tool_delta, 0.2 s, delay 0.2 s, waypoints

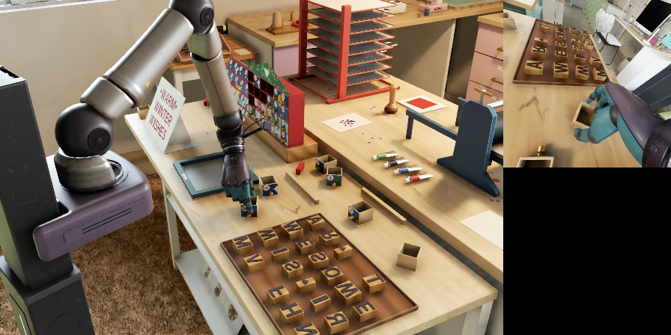R -23 753 1165, 26 97 -3, -10 0 -100, 40, tips 15 9 125, 15 85 126, 6 44 74, -10 41 66, -21 40 59. Base. Camera 788, -1 49 87, 100 3 0

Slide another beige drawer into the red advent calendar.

R518509474500500500499t500501500i500498500m500500499r500499501l500500500 B500500500
